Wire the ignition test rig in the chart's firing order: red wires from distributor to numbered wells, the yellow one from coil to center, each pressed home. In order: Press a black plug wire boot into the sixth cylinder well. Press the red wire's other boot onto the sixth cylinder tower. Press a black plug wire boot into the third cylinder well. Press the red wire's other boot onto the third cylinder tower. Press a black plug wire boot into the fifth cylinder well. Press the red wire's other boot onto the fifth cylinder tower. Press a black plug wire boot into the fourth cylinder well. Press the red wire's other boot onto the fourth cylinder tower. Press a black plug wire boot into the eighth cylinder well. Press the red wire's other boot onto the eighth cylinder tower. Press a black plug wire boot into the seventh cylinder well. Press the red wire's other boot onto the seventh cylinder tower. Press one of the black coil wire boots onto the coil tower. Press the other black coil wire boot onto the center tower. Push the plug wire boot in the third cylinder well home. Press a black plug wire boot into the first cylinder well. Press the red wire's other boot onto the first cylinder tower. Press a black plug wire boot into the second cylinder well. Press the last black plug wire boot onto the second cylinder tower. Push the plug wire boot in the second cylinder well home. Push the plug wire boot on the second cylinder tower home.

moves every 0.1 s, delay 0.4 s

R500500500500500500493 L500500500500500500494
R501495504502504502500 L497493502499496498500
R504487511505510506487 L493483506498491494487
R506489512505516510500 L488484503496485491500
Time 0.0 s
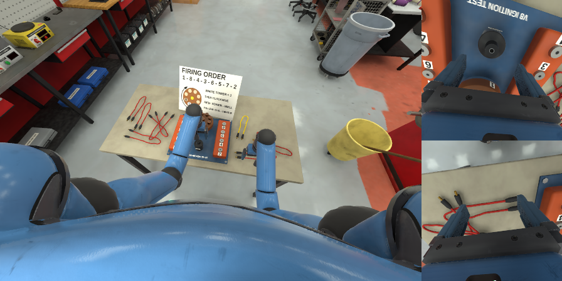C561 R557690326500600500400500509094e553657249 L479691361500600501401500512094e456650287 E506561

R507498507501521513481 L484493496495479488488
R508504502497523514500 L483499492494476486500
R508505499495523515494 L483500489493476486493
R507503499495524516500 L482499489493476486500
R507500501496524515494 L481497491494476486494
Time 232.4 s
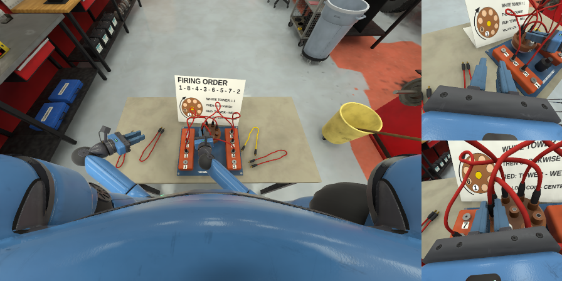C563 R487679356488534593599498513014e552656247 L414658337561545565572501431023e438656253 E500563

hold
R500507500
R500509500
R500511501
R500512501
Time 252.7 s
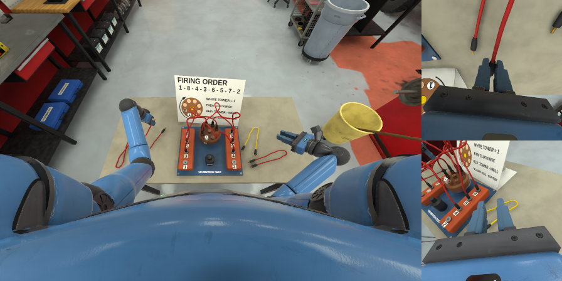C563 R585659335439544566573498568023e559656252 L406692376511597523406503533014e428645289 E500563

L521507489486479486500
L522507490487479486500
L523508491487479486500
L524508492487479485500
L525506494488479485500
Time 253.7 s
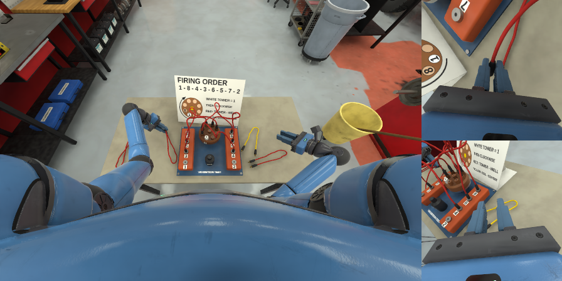C563 R585659335439544566573498568023e559656252 L429696365553585503429546447014e427644291 E500563

L519488501489480483500
L518489500489480483500
L517490499490479483500
L517492497490479483500
L516493495490479483500
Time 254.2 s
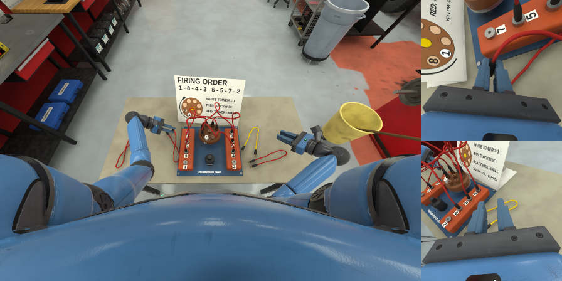C563 R585659335439544566573498568023e559656252 L442694365575565512472547417014e428646286 E500563

L515494495490479483500
L516494495489479483500
L517493495490480483500
L520498499492484485500
L521504504494488488500
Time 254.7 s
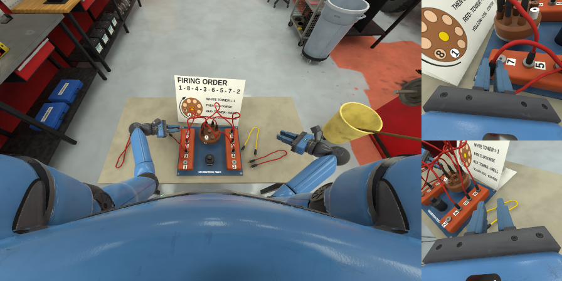C563 R585659335439544566573498568023e559656252 L452688364584544532520530407014e433652273 E500563

L514504504496493494500
hold
hold
hold
hold
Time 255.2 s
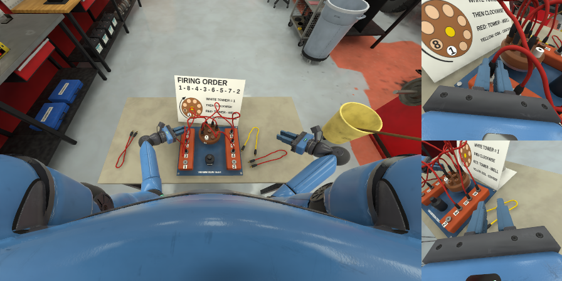C563 R585659336439544566573498568023e559656252 L462687364580528554555503417014e440656259 E500563

hold
hold
hold
hold
hold
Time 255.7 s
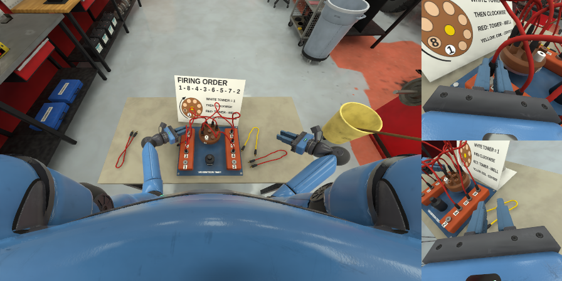C563 R585659335439544566573498568023e559656252 L463687364579528555557501418014e441656258 E500563

hold
L501505500
L501510501
L498508501
L496503500
L498503498
L500504497
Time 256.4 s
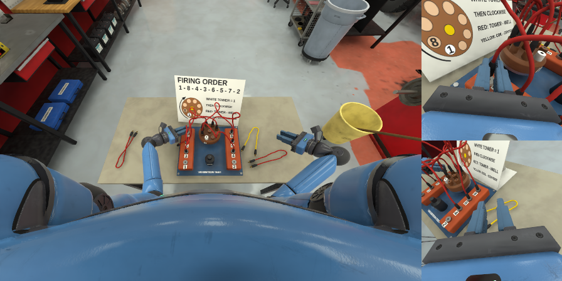C563 R585659335439544566573498568023e559656252 L463688364579528555557501418014e441656258 E500563

L502504499
L502503502
L501505501
L499508499500500500500
L499510499
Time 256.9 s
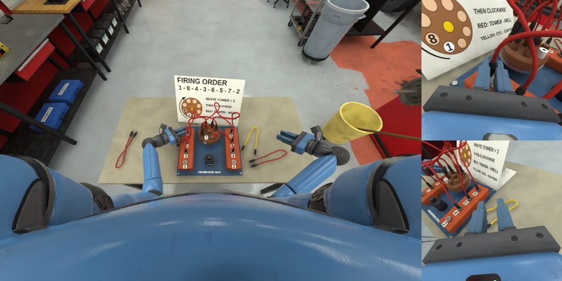C563 R585659335439544566573498568023e559656252 L463690364579527555557502418014e440656258 E500563

L500512500
L500511500
L500508500
hold
hold
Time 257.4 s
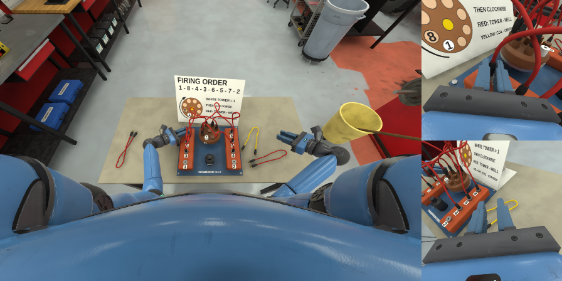C563 R585659336439544566573498568023e559656252 L463692365579526555557502418014e440656260 E500563

L500504500
L500500500
hold
L500499500500500501515
L500499500500500500509
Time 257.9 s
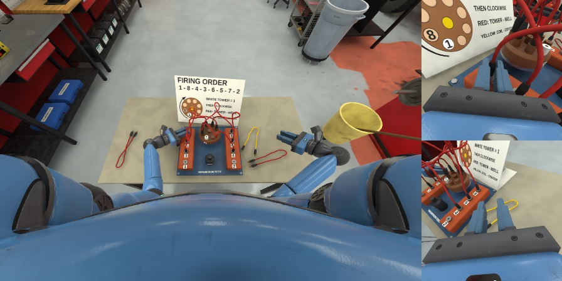C563 R585659336439544566573498568023e559656253 L463693365580525555557502418014e440656261 E500563

hold
hold
hold
hold
L498500498
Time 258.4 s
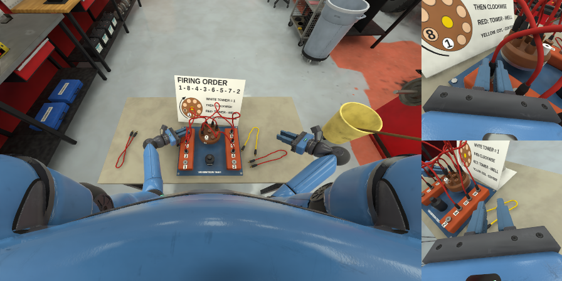C563 R585658335439544566573498568023e559656252 L463693364579527555556501417014e440656259 E500563

L491496493
L484493488
L481491486
L482491488
L489495493
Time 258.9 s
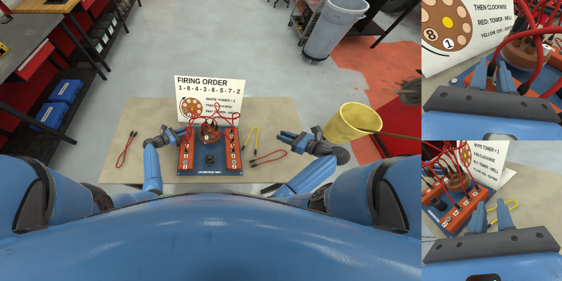C563 R585659335439544566573498568023e559656252 L463692364579527555556501417023e440656259 E500563

L497499498
hold
hold
L491491494500503504504
L483486489499506508500
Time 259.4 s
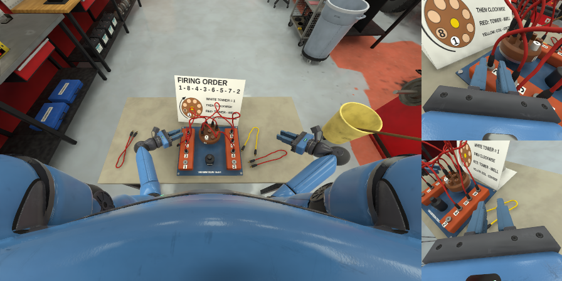C563 R585659335439544566573498568023e559656252 L454689358579527555557501418023e441656255 E500563

L484499489498511514500
L488514490498517518500
L486515486498519520504
L483509481498519521497
L480502480498518522500
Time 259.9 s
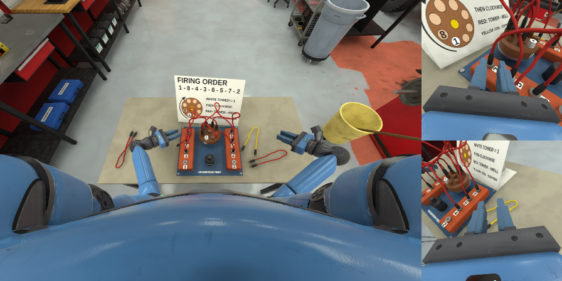C563 R585659335439544566573498568023e559656252 L451686356580532551553504415023e440656255 E500563

L478499482498518521500
L486503485498515517500
L496509490498511513500
L500508495499506507500
hold
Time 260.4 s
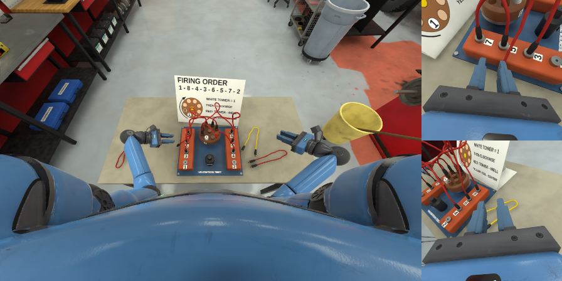C563 R585659335439544566573498568023e559656251 L442691347574563523518515403024e436655263 E500563

hold
hold
L514509502498501495500
L526519503496501491500
L523517502497501493500
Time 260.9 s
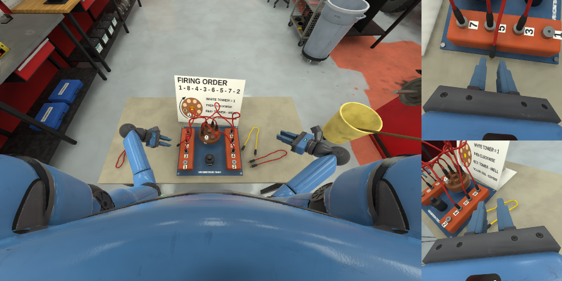C563 R585659335439544566573498568023e559656252 L438693342563577510498514401024e435654265 E500563

L514511501
L509508500
L506507500
L504505500
L503503500
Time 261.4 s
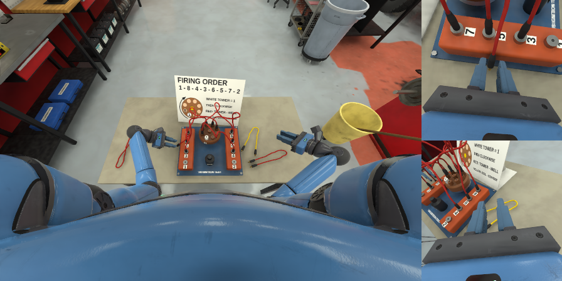C563 R585659335439544566573498568023e559656252 L446699343570572506498510401024e436654267 E500563

L502502500
L501501500500500500477
hold
hold
hold
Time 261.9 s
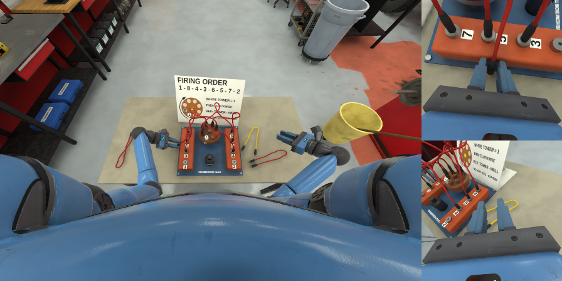C563 R585659335439544566573498568023e559656252 L449702344570571506498511401024e437654266 E500563

hold
hold
L501498499
L501487499
L501472499
L501459499
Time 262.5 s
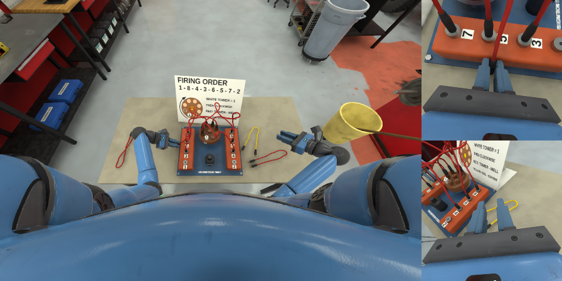C563 R585659335439544566573498568023e559656252 L450703344570571506498511401014e437654266 E500563

L500454500
L500470500
L500490500
hold
hold
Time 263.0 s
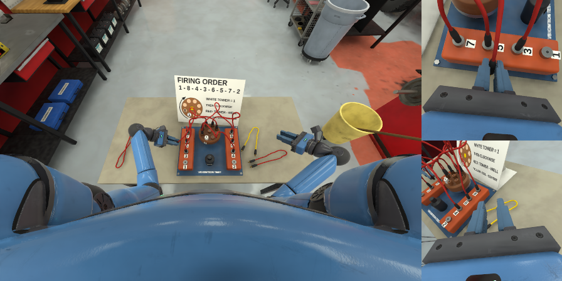C563 R585659335439544566573498568023e559656252 L450692343569572506498511401014e437654265 E500563

hold
L490497501499493498500
L479495501497486496500
L475495500496484495500
L475494499496484495500
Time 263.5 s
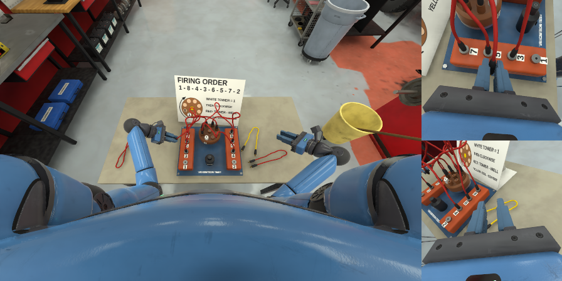C563 R585659335439544566573498568023e559656252 L450684343570571506498510401014e437654266 E500563

L474491499497485495500
L475489499498485494500
L476486498501486492500
L478482497504488491500
L482479496505488490500
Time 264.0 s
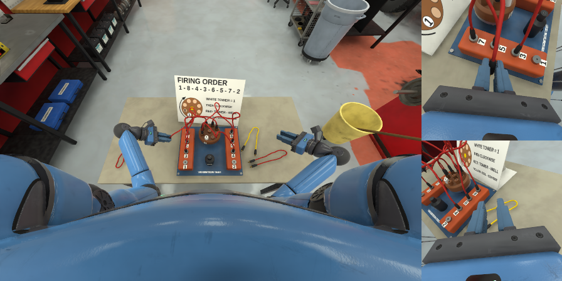C563 R585659335439544566573498568023e559656252 L440682344572567519521504402014e435655264 E500563

L487475494506489489500
L494471491507491488500
L502467488508492487500
L511465486509493487500
L519465486509494487500
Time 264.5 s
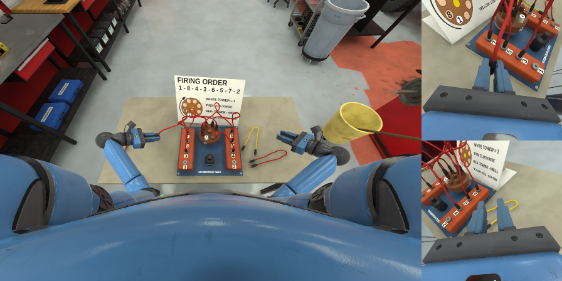C563 R585659335439544566573498568023e559656252 L427673343574555539546502411014e434655259 E500563

L525466489509498486500
L530468492510502486500
L534469495510504487500
L534470498509504487500
L522481499506503492500
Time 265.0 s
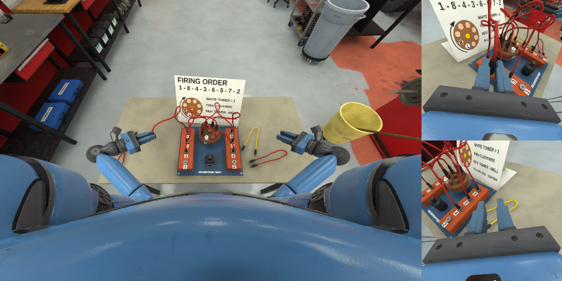C563 R585659335439544566573498568023e559656252 L430655336576530557559502420014e442656249 E500563

hold
hold
hold
hold
hold
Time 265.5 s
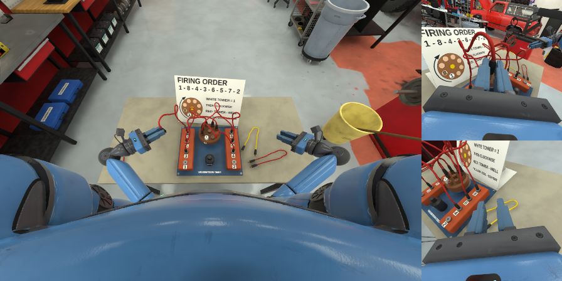C563 R585659335439544566573498568023e559656252 L445640333583504555555501417014e448656242 E500563

hold
hold
hold
hold
hold
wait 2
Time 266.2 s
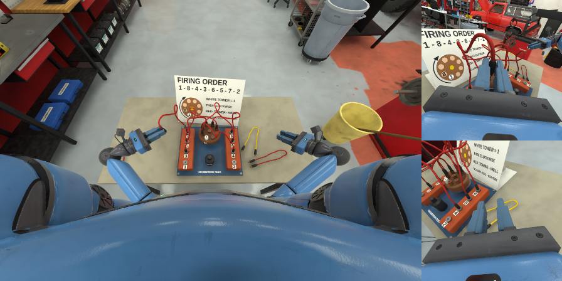C563 R585659335439544566573498568023e559656252 L446640333583504555555502417014e448656242 E500563

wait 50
L511487503503501497500
L523476506507503494500
L537478506509505490500
L548485503510505486500
L553492496509503482500
L552499490506502480500
L544509483501499481500
L536518480496496482500
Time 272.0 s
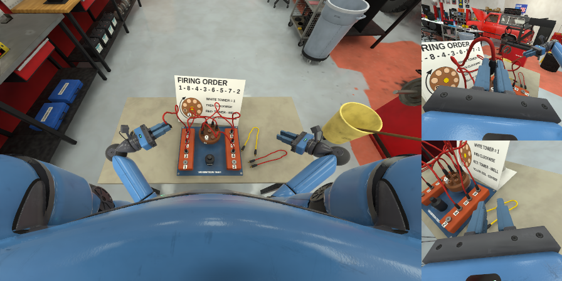C563 R585659335439544566573498568023e559656252 L455633335586492551552504414014e449656241 E500563

L529530482491493486500
L524541488487491492500
L521548497485490499500
L520551505485490505500
L522550511485491510500
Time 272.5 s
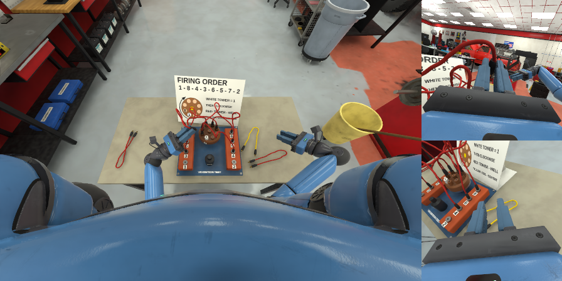C563 R585659335439544566573498568023e559656252 L481635330577460550551492414014e448653222 E500563

L523546515486492514500
L522538518488491517500
L521531520489491519500
L517520521490490519500
L514511522492489519500
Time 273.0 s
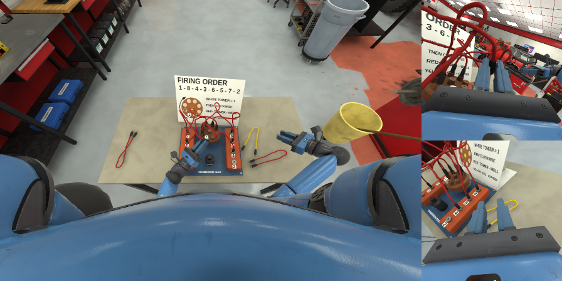C563 R585659335439544566573498568023e559656252 L494660329566476572566472430014e435650215 E500563

L511504525493489519500
L509500529494488518500
L510502530495492513500
L509503528497495508500
L506503517
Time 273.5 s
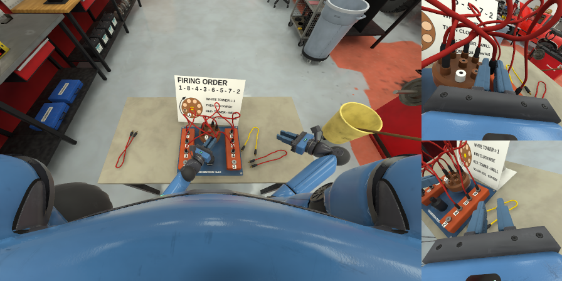C563 R585659335439544566573498568023e559656252 L504674341553512584585486449014e430653226 E500563

L502501506
hold
hold
hold
hold
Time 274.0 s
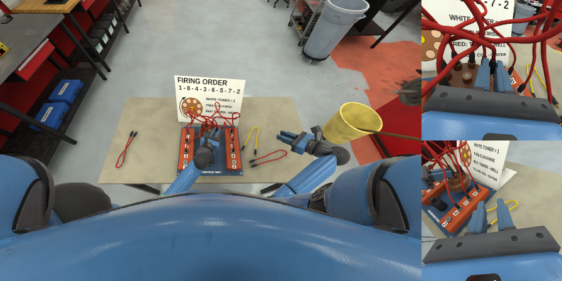C563 R585659335439544566573498568023e559656252 L509675355537527589592502461014e438656239 E500563

L501507501
L500512502
L498508500
L497504498
L500502498
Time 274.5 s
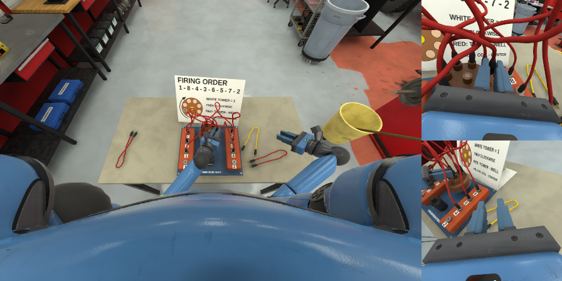C563 R585659335439544566573498568023e559656252 L509675355537527589592501461014e438656240 E500563

L502502499
L502502502
L501502504
L501504503
L500507501
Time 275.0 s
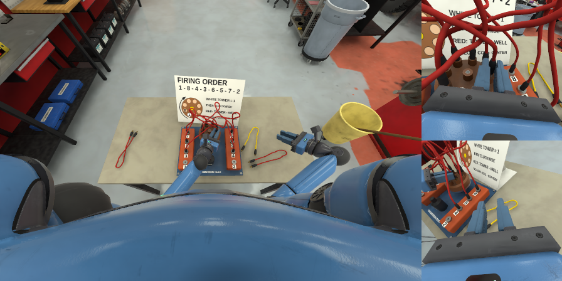C563 R585659335439544566573498568023e559656252 L508678355538526589592501461014e438656239 E500563

hold
L500504501
hold
hold
hold
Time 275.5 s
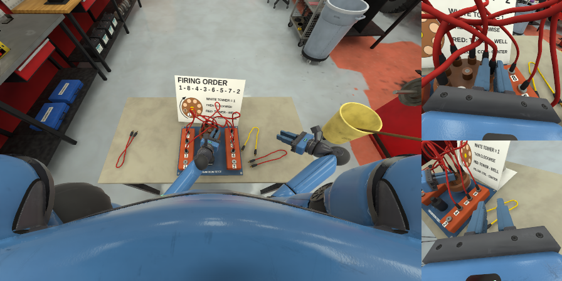C563 R585658336439544566573498568023e559656253 L508679355537526589592501461014e438656240 E500563

L500506501
L500508501
L500510501
L500512501
L500512501
hold
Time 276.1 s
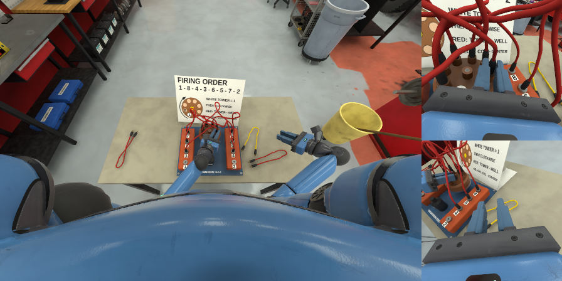C563 R585658336439544566573498568023e559656252 L508680355538526589592501461014e438656240 E500563

hold
L500504500
L500500500
hold
L501500500499500500515
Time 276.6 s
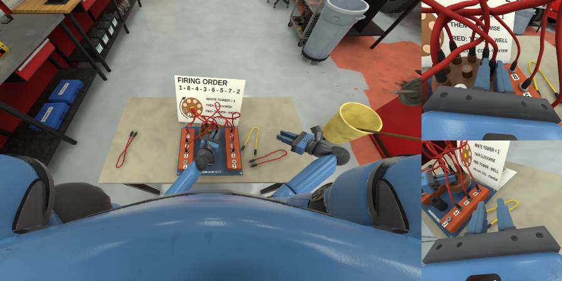C563 R585658336439544566573498568023e559656253 L508681355538525589592502461014e439656240 E500563

L501499500500500500509
hold
hold
hold
hold
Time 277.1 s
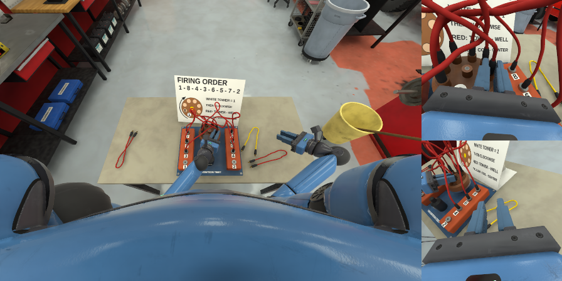C563 R585659335439544566573498568023e559656252 L508681355537527589592501461014e438656239 E500563

L499500498
L495497490
L492493481
L490492477
L491492478
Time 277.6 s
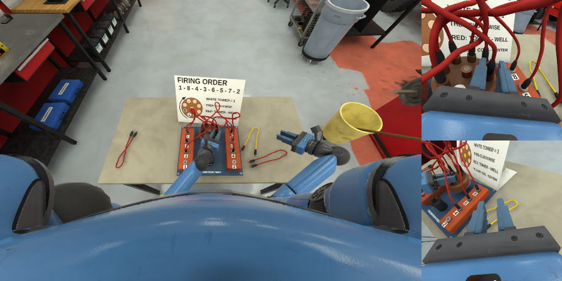C563 R585659335439544566573498568023e559656252 L509681355537527589592501461023e438656240 E500563

L495495487
hold
L500500501
hold
L499498499
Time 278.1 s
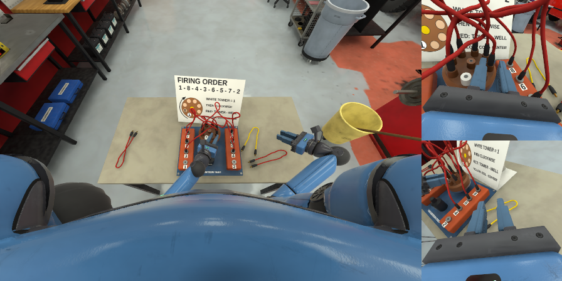C563 R585659335439544566573498568023e559656252 L505677346537527589592501461023e432654232 E500563

L493487492502501498500
L485475486506503495500
L479467495510503491500
L478464507513503489500
L482473511512502491500
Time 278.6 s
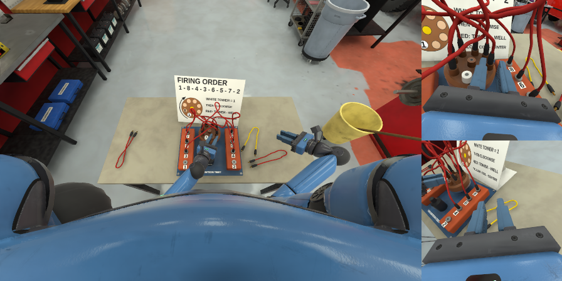C563 R585659335439544566573499568023e559656252 L504677344537527589592501461023e431654231 E500563

L487483511509501494500
L489488511507501496500
L489489509506501497500
L489489508505501497500
L483487510508502495500
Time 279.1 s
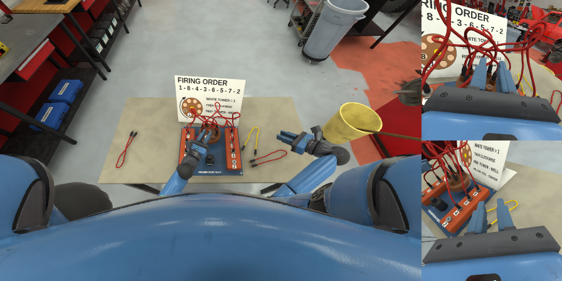C563 R585658336439544566573498568023e559656252 L495661344544505590590495456023e430652222 E500563

L474482513512502494500
L466481514515502494500
L460485513515503495500
L458495508511503498500
L460508503504503502500
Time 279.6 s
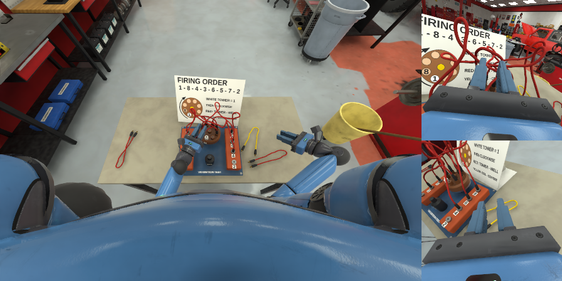C563 R585659335439544566573498568023e559656252 L488655349546490588588494453023e436653222 E500563

L462512501498503507500
L464509500496504511500
L463507499494506512500
L460508497492507512500
L458507494490506513500
